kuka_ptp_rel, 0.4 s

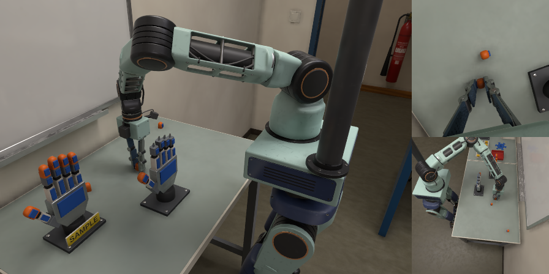R joints -46 73 -55 98 73 55 55, 533 66 24, 0 -1 -100, -100 9 0, 21. Torso joints 434. Base. Camera -124 759 644, 42 -77 -48, -87 -49 1

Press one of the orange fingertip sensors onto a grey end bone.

PTP_REL {A1 -2.89, A2 -6.01, A3 -3.11, A4 4.58, A5 -4.01, A6 1.53, A7 -10.68}
GRIP(0.5)
SET_torso({t1 1.2})
